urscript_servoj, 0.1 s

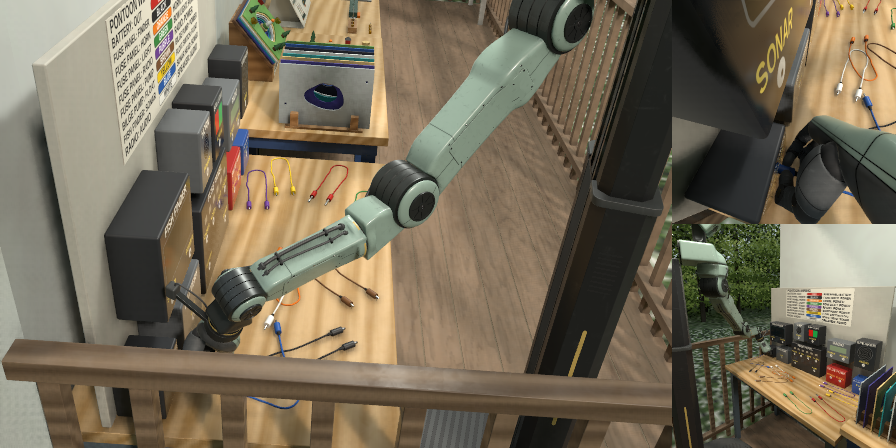R joints -50 41 40 -22 -71 151, 597 494 42, 37 52 -77, 15 -85 -50, 0, tips 20 47 128, 24 73 131, 8 54 76, -14 52 67. Torso joints 695. Base. Camera 131 1264 964, 20 -82 -54, -96 -27 6
servoj([-0.8801, 0.7070, 0.7003, -0.3871, -1.2464, 2.6300])
rq_move(255)
set_thumb([0.020, 0.047, 0.128])
set_index([0.024, 0.073, 0.131])
set_middle([0.008, 0.054, 0.076])
set_ring([-0.014, 0.052, 0.067])
set_torso([0.695])
set_base([0.000, 0.000, 0.0000])

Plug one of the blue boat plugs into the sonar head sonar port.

servoj([-0.8694, 0.7320, 0.6568, -0.3888, -1.2223, 2.6302])
rq_move(254)
set_thumb([0.026, 0.065, 0.117])
set_index([0.028, 0.053, 0.120])
set_middle([0.008, 0.054, 0.075])
set_base([0.000, 0.000, 0.0002])
